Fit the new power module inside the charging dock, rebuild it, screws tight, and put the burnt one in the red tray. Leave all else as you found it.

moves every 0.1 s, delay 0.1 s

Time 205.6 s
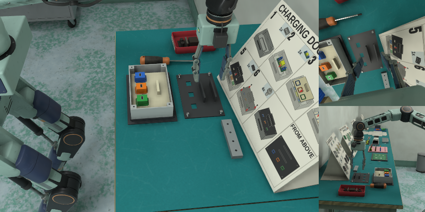C547 R536650426500600500599500511065e461558386

R502523499
R501523499
R501520499
R501514500500500499460
R500507500500500500460
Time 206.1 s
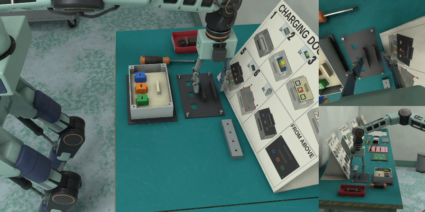C547 R537661426500600500599500511063e463563387

R499502500500500500460
R500500500500500500460
R501499500500500500460
hold
hold
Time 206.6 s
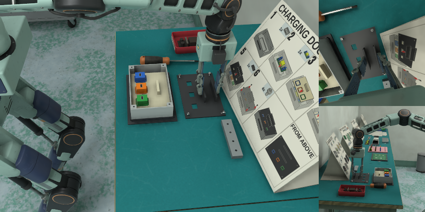C547 R537662426500600500599500511039e463564387

hold
hold
R500496500
R500489500
R500475500e496490498
R497463499e493483496
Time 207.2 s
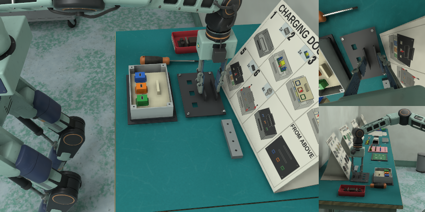C547 R537659426500600500599500511039e462561386

R488459498e487474493
R476466499e481471488
R460484498e475472480
R446501496e471474475
R441505495500501501500e468475475
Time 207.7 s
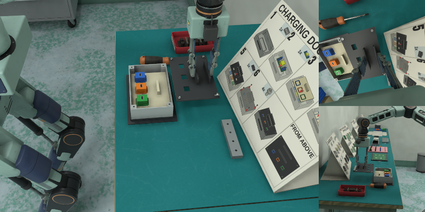C547 R523643425501600500599499511039e450546378

R442502495e468476480
R453500497e474480487
R465501498e482486492
R481501499e491494496
hold
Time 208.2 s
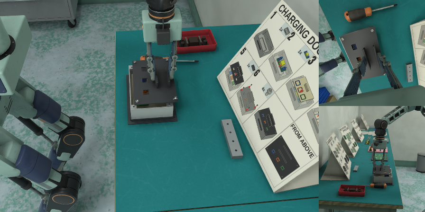C547 R498644423501600500599499511039e438536371

hold
hold
hold
R500502500
R500504500
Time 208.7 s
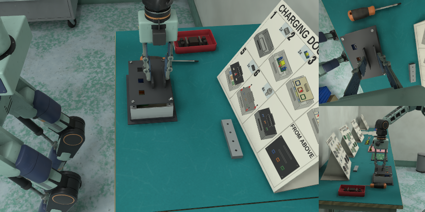C547 R498645423500600500599500510039e438536371

R500506500
R500506500
R500504500
R500503500
R500502500
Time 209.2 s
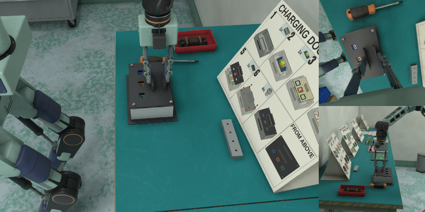C547 R498648423500600500599500510039e439537371

R501502500
hold
hold
hold
R499501500500500499519
hold
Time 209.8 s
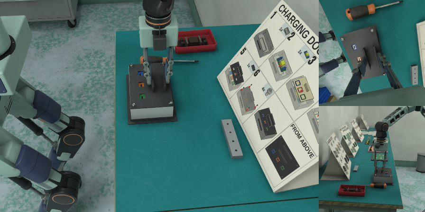C547 R498648423500600500599500510039e439538371

R500500500
hold
hold
hold
R500497500
R500491499
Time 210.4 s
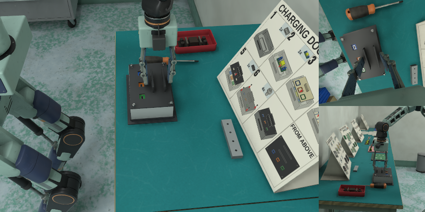C547 R498648423500600500599500510058e439537371

R503486493500505500470
R507484484500512500500
R510488474500518501500e492497494
R513495465500523501500e494501492
R514503465500522500500e496504492
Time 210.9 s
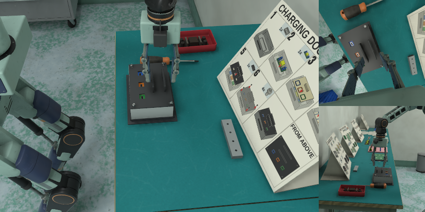C547 R501642414500600500599500490058e435535369

R511508471500516499500
R508509480499509499500
R504508488
R502505496
R501502498500500500500
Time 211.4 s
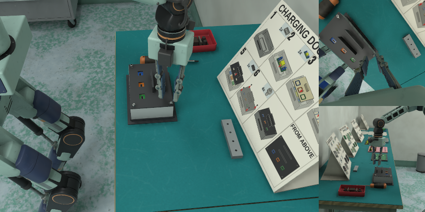C547 R506646403500600500595500469028e435537366

hold
R500500500
hold
hold
R500501500
R500503500
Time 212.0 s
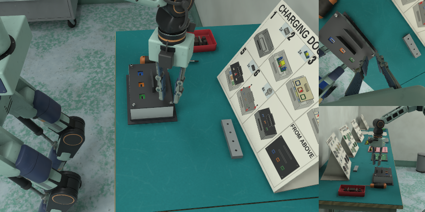C547 R506646402500600500595500469028e435538366

R500505501
R500506501
R500506500
R500504500
R500503500
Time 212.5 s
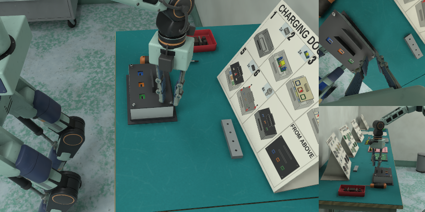C547 R506649403500600500595500469028e436539366

R500503500
R500503500
R500502500
R500502500
R500502500
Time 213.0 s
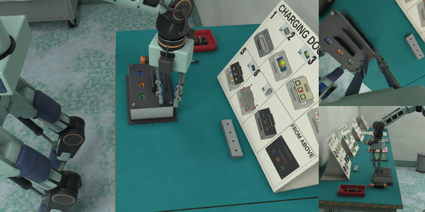C547 R506650403500600500595500469028e437539366

R501502500
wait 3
R500501500
hold
R500502500
R500503500
R500500500
hold
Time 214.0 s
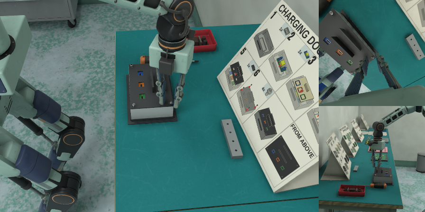C547 R506651403500600500595500469028e437540366

hold
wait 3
R500499500500500500496
R500499500500500500492
R500499500
hold
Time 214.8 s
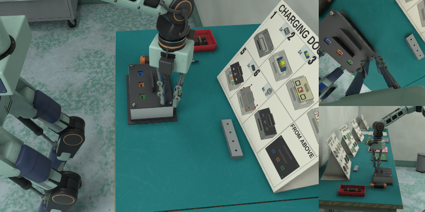C547 R506650403500600500595500469020e437539366

hold
R500500500500500500497
R500499500
R500499500500500500497
hold
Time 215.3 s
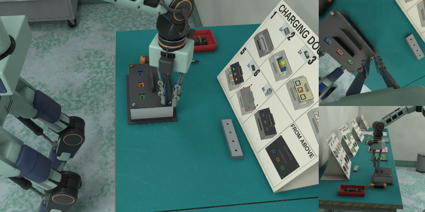C547 R506650403500600500595500469014e437539366

R500500500500500500497
hold
hold
R500500500
hold
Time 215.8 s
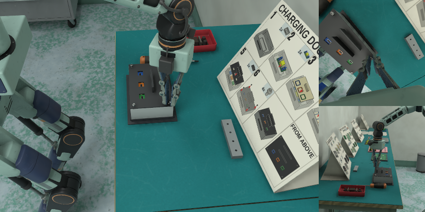C547 R506650403500600500595500469011e437539366

hold
hold
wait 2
R499499500
hold
R499500500
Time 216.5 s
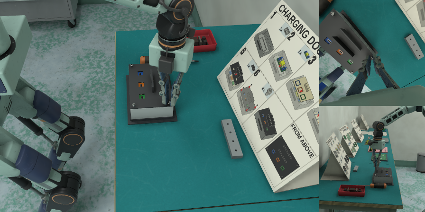C547 R506649403500600500595500469011e436539366

hold
R499500501
hold
hold
hold
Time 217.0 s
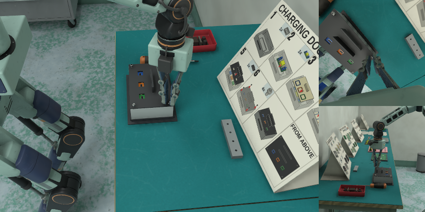C547 R506649403500600500595500469011e436539367

hold
hold
R500501500500500500514
hold
R500500500
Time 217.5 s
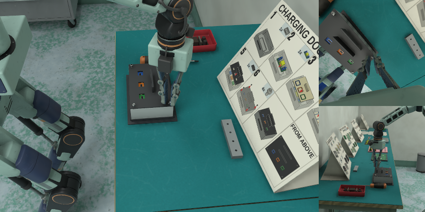C547 R506650403500600500595500469023e436539367

hold
hold
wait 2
R500502500
R500503500
hold
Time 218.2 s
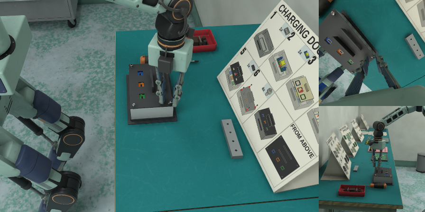C547 R506650403500600500595500469025e437539367

R500501500
R500501500
R500501500500500500497
hold
R500500500500500500493
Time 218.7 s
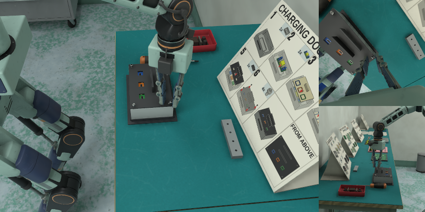C547 R506651403500600500595500469025e437539367

hold
hold
hold
hold
hold
R500500500500500500496
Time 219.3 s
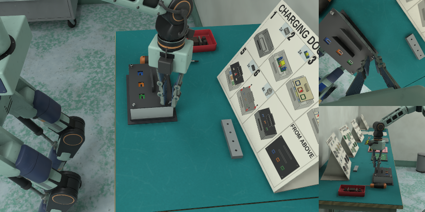C547 R506651403500600500595500469018e437539367

hold
R500500500500500500497
hold
hold
hold
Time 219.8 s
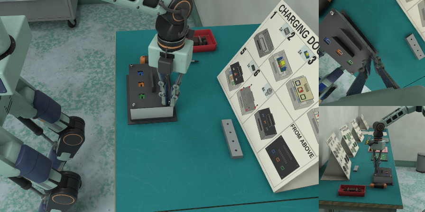C547 R506650403500600500595500469011e437539367

hold
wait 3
R500498500
hold
R500499499
R500500499500500500503
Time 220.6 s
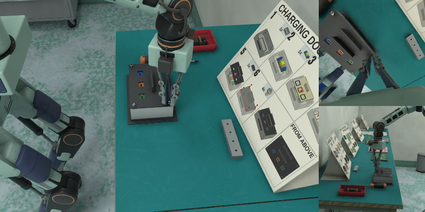C547 R506650403500600500595500469011e436539367

R500500500500500500503
R500500500500500500503
R500499500500500500495
hold
R500500499
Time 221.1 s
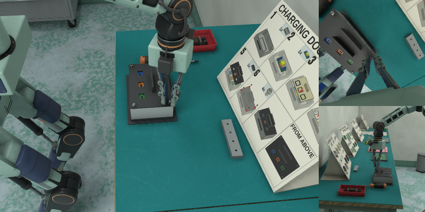C547 R506650403500600500595500469009e436539367

R500500499500500500497
hold
R500501499
R500502499500500500509
hold
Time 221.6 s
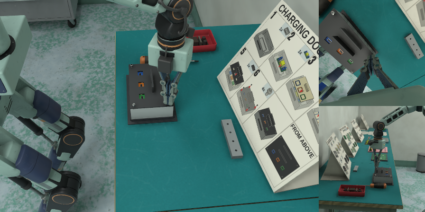C547 R506649402500600500595500469000e436539366

hold
hold
hold
hold
hold
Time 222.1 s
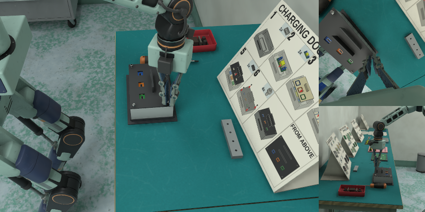C547 R506650402500600500595500469008e436539366

R501501501
hold
R501501501
R501501501500500500514
hold
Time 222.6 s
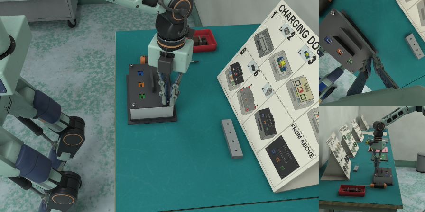C547 R506650402500600500595500469010e436539367

hold
hold
hold
R500498500
R500496500
R500491500
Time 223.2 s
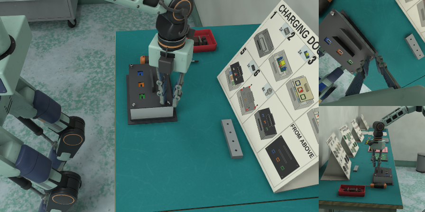C547 R506649403500600500595500469022e436538367

R500488500
R500485500
R500486500
R500491500
hold
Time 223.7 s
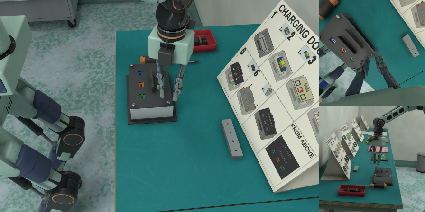C547 R506643403500600500595500469022e434535368

hold
hold
hold
R500507500500500500504
R500514500e505508497
R500516500e505509496
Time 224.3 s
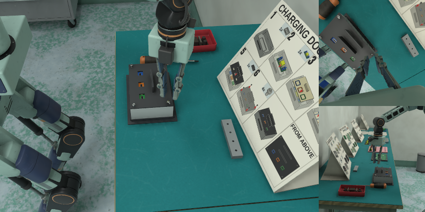C547 R506645403500600500595500469024e435537367

R500514500e505507498
R500510500e504505499
R500507500
hold
R500501500500500500496
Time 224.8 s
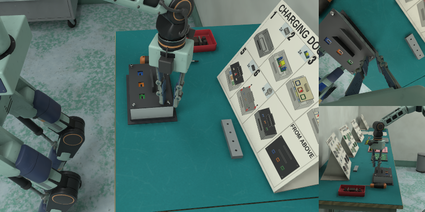C547 R506651403500600500595500469026e437539366

hold
hold
hold
R500500500500500500496
hold
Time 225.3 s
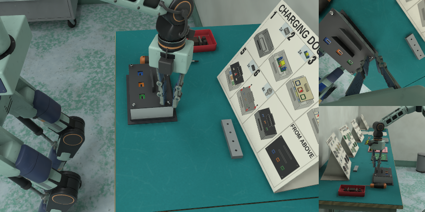C547 R506651403500600500595500469020e437539366

R500500500500500500497
hold
R500500500500500500496
hold
R500500500500500500497
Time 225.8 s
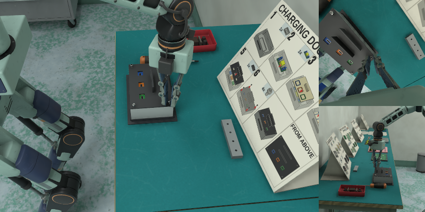C547 R506651403500600500595500469011e437539366

hold
hold
hold
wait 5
R500500499
hold
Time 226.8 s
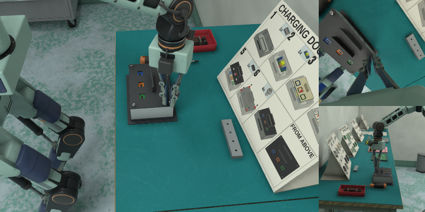C547 R506651403500600500595500469008e437539366

R499499498
hold
R499500498
R500501498
hold
hold
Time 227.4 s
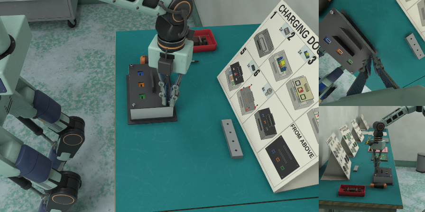C547 R506650402500600501595500469008e436539366

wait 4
R500500499
hold
R500500498
hold
R499500498
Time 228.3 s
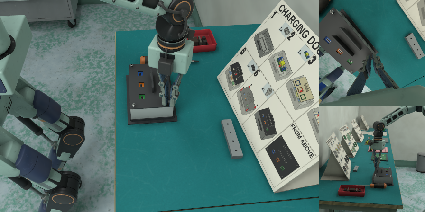C547 R506650402500600500595500469008e436539366

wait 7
R500500500
hold
R500501501
hold
hold
R500502501
hold
hold
R500503501
